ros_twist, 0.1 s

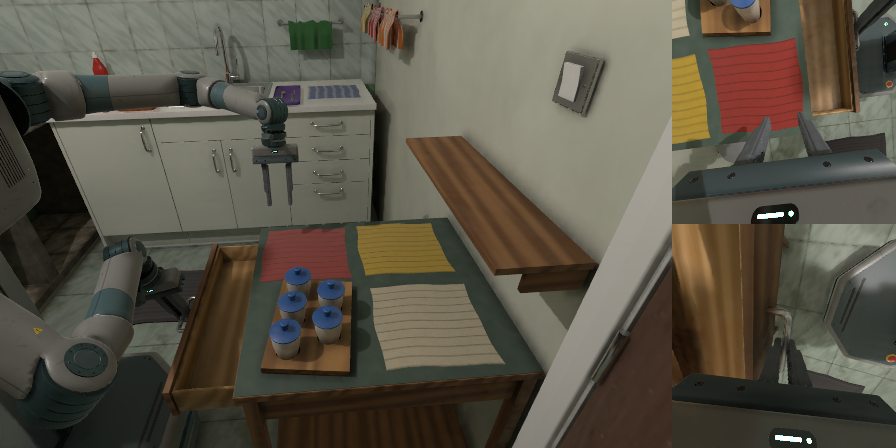R 392 25 687, 24 18 -95, -97 1 -24, 12. L 660 261 896, 0 -21 -98, -100 -1 0, 50. Base. Camera 764 -714 1437, 5 84 -54, 100 -8 -2

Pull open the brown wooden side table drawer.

right_twist: {linear: {x: -0.029, y: -0.001, z: 0.000}, angular: {x: 0.04, y: 0.05, z: 0.00}}
right_gripper: {position: 0.008}
left_twist: {linear: {x: 0.000, y: 0.000, z: 0.000}, angular: {x: 0.00, y: 0.00, z: 0.00}}
left_gripper: {position: 0.050}
cmd_vel: {linear: {x: 0.000, y: 0.000}, angular: {z: 0.00}}
